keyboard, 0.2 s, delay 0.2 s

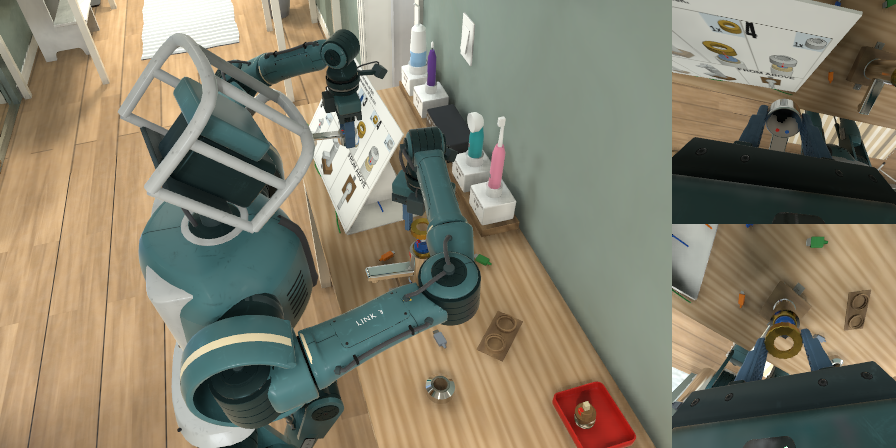R 99 871 828, 0 100 0, 89 0 -46, 48. L -44 798 1052, -1 100 0, 22 0 -98, 44. Base. Camera 1062, -6 71 70, 100 9 0

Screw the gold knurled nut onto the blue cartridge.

R> f9 x10 L> x10
